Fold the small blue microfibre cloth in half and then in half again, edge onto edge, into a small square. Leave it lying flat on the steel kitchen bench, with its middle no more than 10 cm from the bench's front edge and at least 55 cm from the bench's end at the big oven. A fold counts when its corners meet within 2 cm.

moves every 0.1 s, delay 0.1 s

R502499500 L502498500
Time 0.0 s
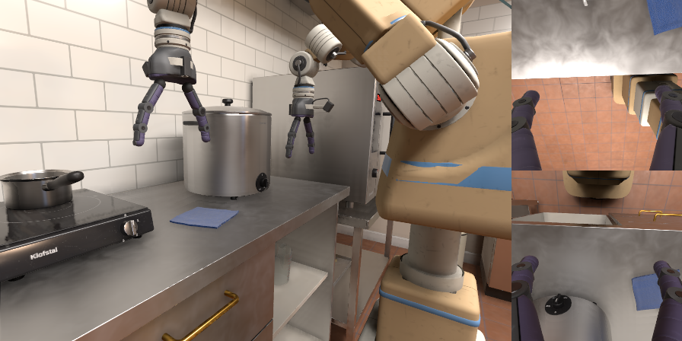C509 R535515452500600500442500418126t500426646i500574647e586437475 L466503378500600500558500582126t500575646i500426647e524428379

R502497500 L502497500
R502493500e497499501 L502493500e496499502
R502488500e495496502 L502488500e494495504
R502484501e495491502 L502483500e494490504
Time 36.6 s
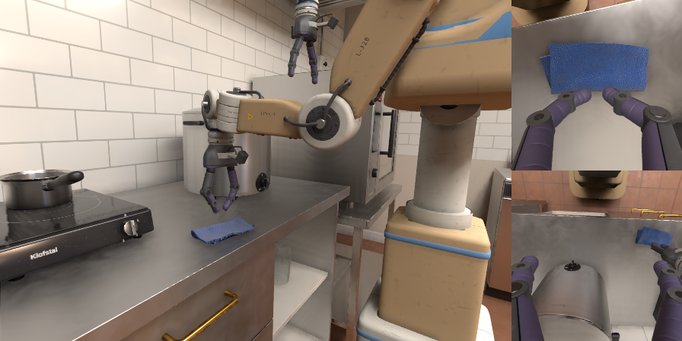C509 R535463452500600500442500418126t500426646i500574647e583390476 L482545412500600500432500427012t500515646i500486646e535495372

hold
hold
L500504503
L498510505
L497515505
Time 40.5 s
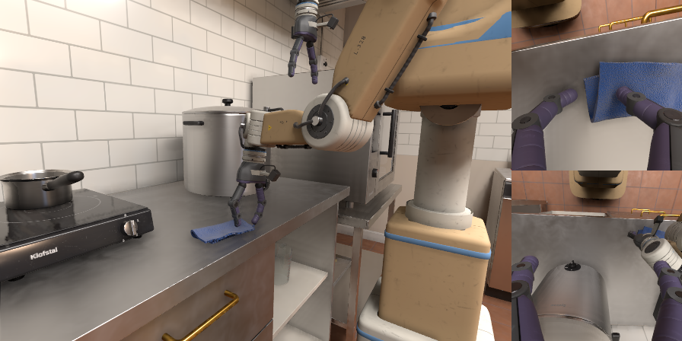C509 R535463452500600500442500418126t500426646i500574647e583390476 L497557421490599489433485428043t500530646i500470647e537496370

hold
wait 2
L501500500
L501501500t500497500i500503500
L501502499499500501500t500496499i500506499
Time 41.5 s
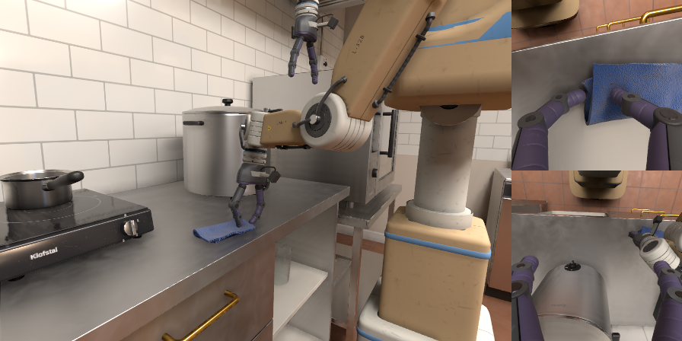C509 R535463452500600500442500418126t500426646i500574647e583390476 L497558421488598487433483428020t500520644i500484644e536496370

L501501498497500502500t500488496i500515494
L501502498497500502500t500490497i500513496
L500502498498500502500t500489497i500514495
L499502498498500502500t500485494i500518491
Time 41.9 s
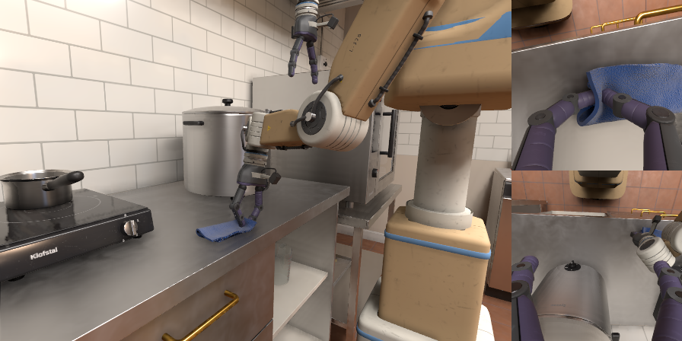C509 R535463452500600500442500418126t500426646i500574647e583390476 L496559420485598484433478429002t500512642i500494641e535495370

L500501498498500502500t500484493i500520490
L500501497498500502500t500483492i500521489
L500501497498500502500i500522489
L499502497498500502500t500483492
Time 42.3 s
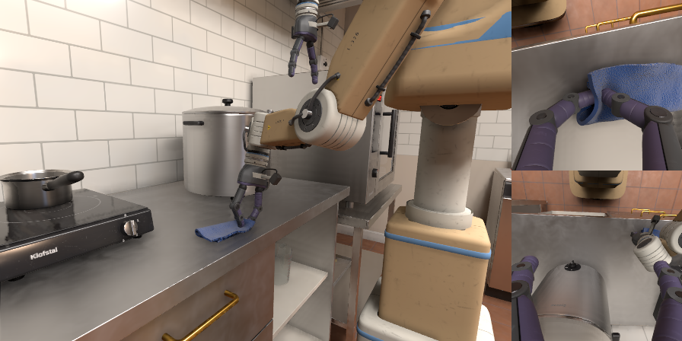C509 R535463452500600500442500418126t500426646i500574647e583390476 L496559420482597481434474429000t500511643i500494642e534495370

L499502497498500502500i500522488
L500501497t500482492i500522488
hold
Lt500482491
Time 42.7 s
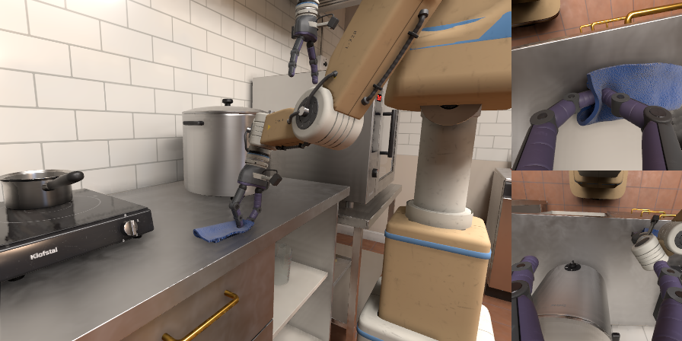C509 R535463452500600500442500418126t500426646i500574647e583390476 L495559419479595479435470430000t500511644i500494642e533494370

Lt500482491i500523487
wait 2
L501499500
Le496496505
Le493494508
L501499499500500500500e492493509
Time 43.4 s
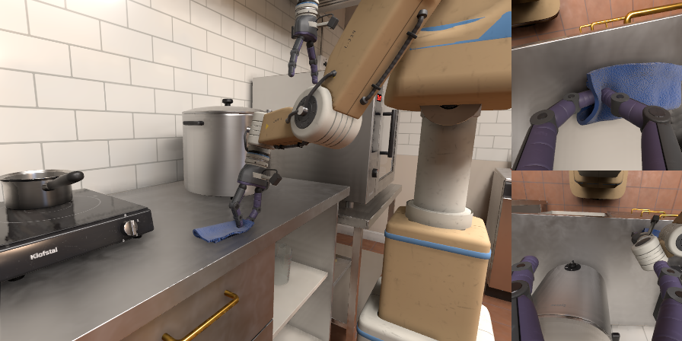C509 R535463452500600500442500418126t500426646i500574647e583390476 L495558419479595478435470430000t500511644i500494642e532494371

Le491491510
Le489489511
Le487488512
Le486486513
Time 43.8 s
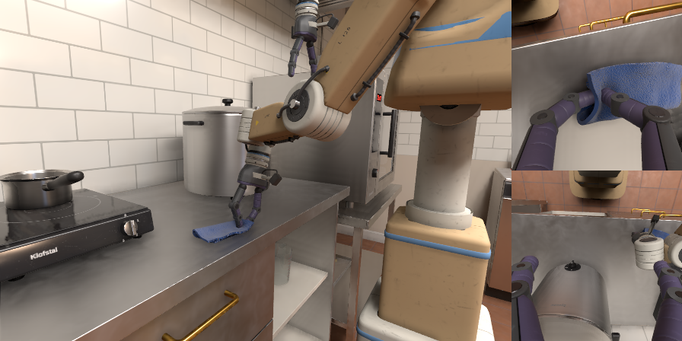C509 R535463452500600500442500418126t500426646i500574647e583390476 L495558419479595478435470430000t500511644i500494642e529491374

L502499500e484484513
Le483481513
Le483480512
Le484480512
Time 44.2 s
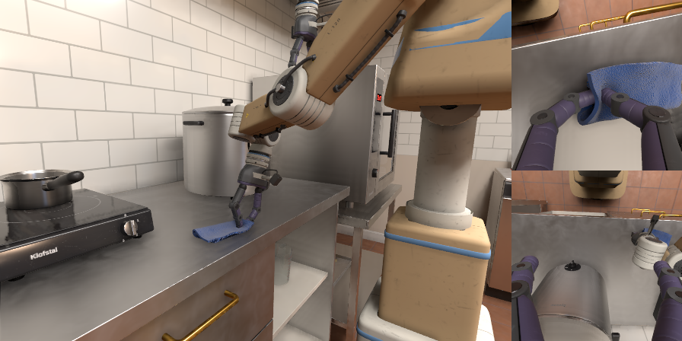C509 R535463452500600500442500418126t500426646i500574647e583390476 L495559419479595478435470430000t500511644i500494642e524485379

Le485481511
Le487481510
Le489481510
Le490482510
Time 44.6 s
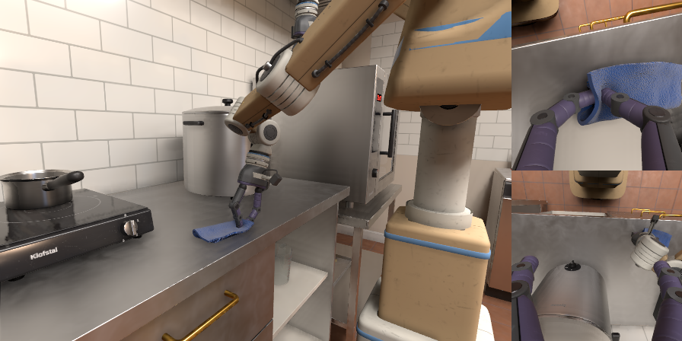C509 R535463452500600500442500418126t500426646i500574647e583390476 L495558419479595478435470430000t500511644i500494642e518478383

L499492501504500497500i500523487e480476502
L497482498509500492500e466469486
L496476489510500487500t500481490e461469470
L495475484511500486500e465475461
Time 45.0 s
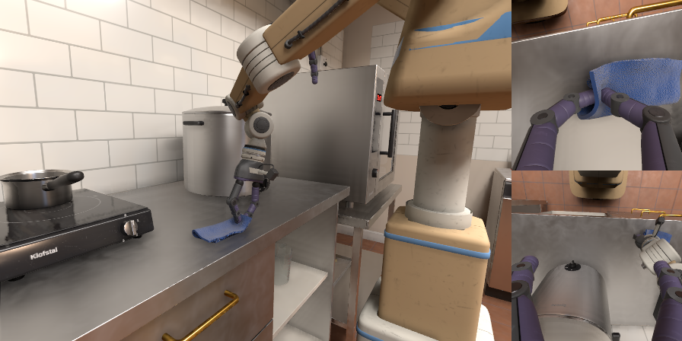C509 R535463452500600500442500418126t500426646i500574647e583390476 L494554419485598486433480428000t500511644i500494642e509468382

L492476484512500486500i500524487e472481457
L489478484513501487500e477482457
L488482484513501487500e483483459
L486486483513500488500i500524486e489489461
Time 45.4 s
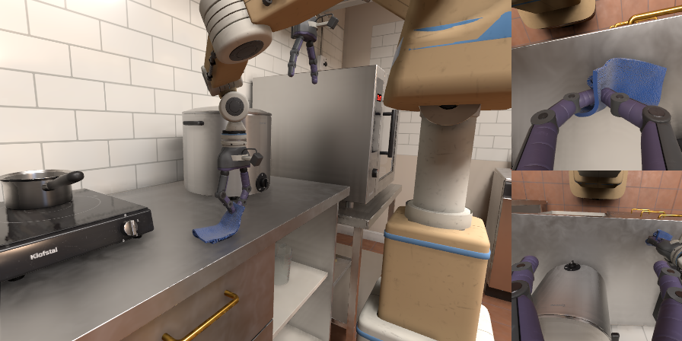C509 R535463452500600500442500418126t500426646i500574647e583390476 L490546412504600504432505427000t500511644i500494643e496459363

L485491482513500488500e494494466
L485496481513500488500
L489497486510500491500
L495498493
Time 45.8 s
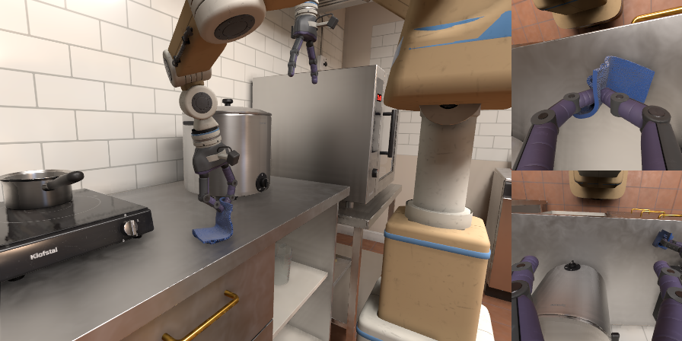C509 R535463452500600500442500418126t500426646i500574647e583390477 L483543405521596521435530430000t500510644i500494643e493456348

hold
hold
hold
hold
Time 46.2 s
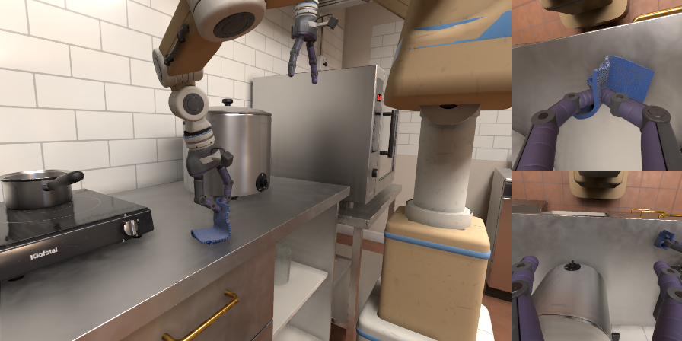C509 R535463452500600500442500418126t500426646i500574647e583390477 L483543404523595523435533431000t500510644i500494643e493456346

hold
hold
hold
hold
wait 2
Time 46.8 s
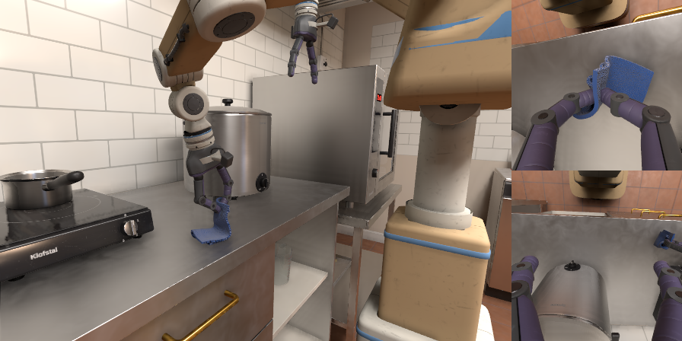C509 R535463452500600500442500418126t500426646i500574647e583390477 L483543404523595523435532431000t500510644i500494643e493456346

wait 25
L497501494505500495500
L492505488510501491500
L491510485513500489500
L492513488512500490500i500525485
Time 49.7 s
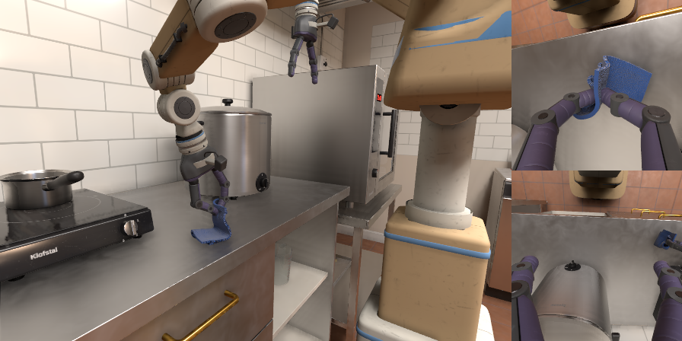C509 R535463452500600500442500418126t500426646i500574647e583390477 L481544402529591530437542434000t500510644i500494643e493457345

L495515492507500494500
L497514496i500525486
L500508498t500486494i500518491
Lt500498499i500503499
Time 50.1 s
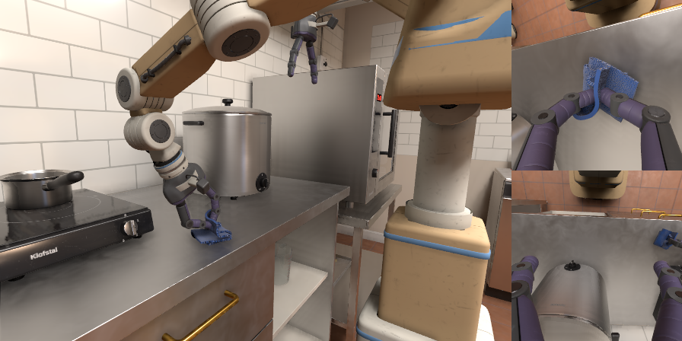C509 R535463452500600500442500418126t500426646i500574647e583390477 L478551398538583540442555439000t500510644i500494643e495460355

Lt500505502i500492503
L503496499t500509502i500488503
L503496499t500509502i500487503
L502495499t500506501i500491501
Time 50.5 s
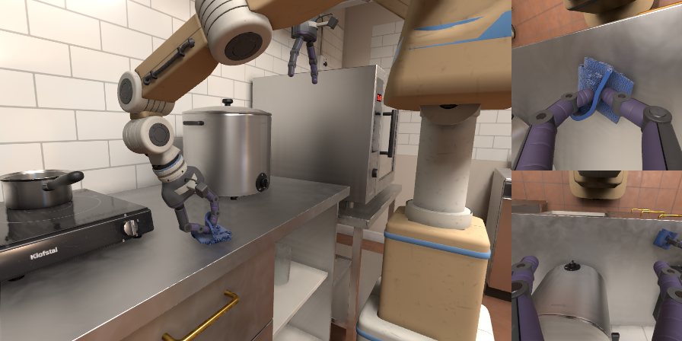C509 R535463452500600500442500418126t500426646i500574647e583390477 L477552398538584539442554439011t500515646i500488646e495461356

L502495498t500503500
L502495497t500505500i500495500
L501496496
L499496495t500505500i500496500
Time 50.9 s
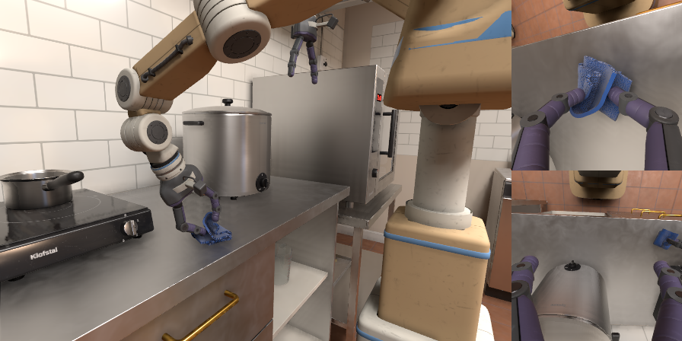C509 R535463452500600500442500418126t500426646i500574647e583390477 L476551397538584539442554439027t500522646i500478647e495460356

L498496494
L497494493
L496490492
L498487493t500493500i500507500
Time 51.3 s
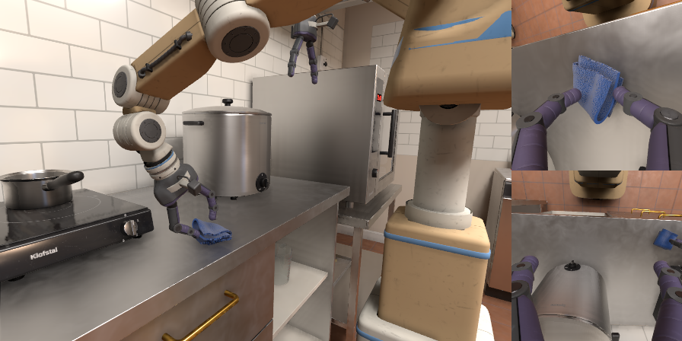C509 R535463452500600500442500418126t500426646i500574647e583390477 L474550395538584539442555439036t500527646i500475647e495459358

L502486496496499504500t500496499i500504499e494493479
L506486501491500508500t500490497i500515495e494491465
L507483505489501511500t500495500i500505500e495491469
L509485511489500511500t500497501e498494487
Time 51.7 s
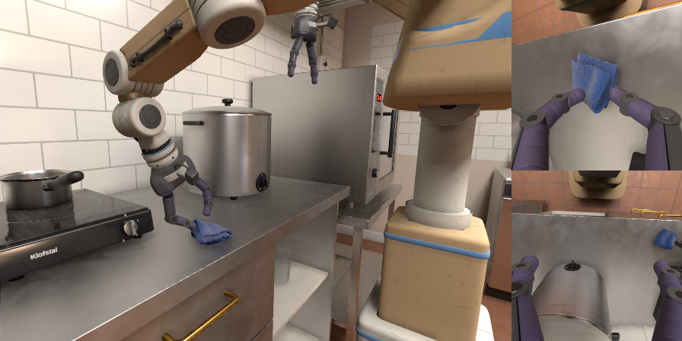C509 R535463452500600500442500418126t500426646i500574647e583390477 L473545393533588534440547436023t500521645i500482645e493456348

L510490516489500511500t500498501i500500502
L511494518488501511500t500496499i500505499
L511496518488501511500t500488495i500518492
L511499516489500510500t500497499i500505498
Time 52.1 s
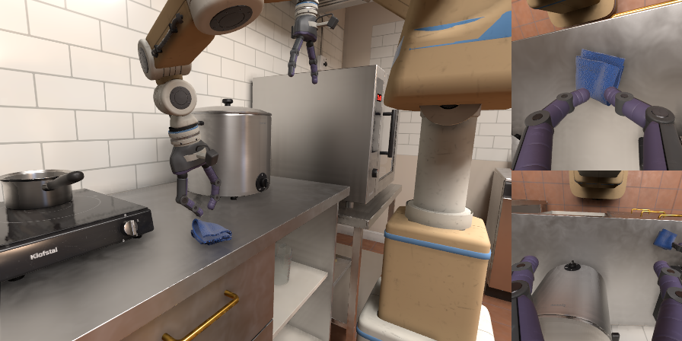C509 R535463452500600500442500418126t500426646i500574647e583390477 L476542399517597518433525430014t500516646i500486646e492454346

L510500515489500511500t500494498i500509497e500495530
L508500512490500510500t500505503i500491504e500492531
L505499506493500506500e501494522
L503499502497500502500i500492503
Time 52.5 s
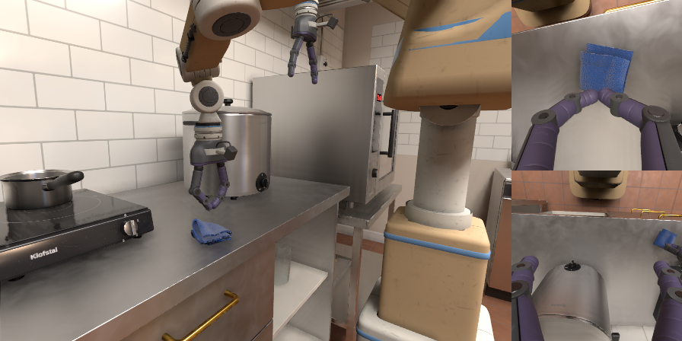C509 R535463452500600500442500418126t500426646i500574647e583390476 L478542405502600502431503427000t500510644i500494643e492452357

L502498500
hold
hold
L498502501
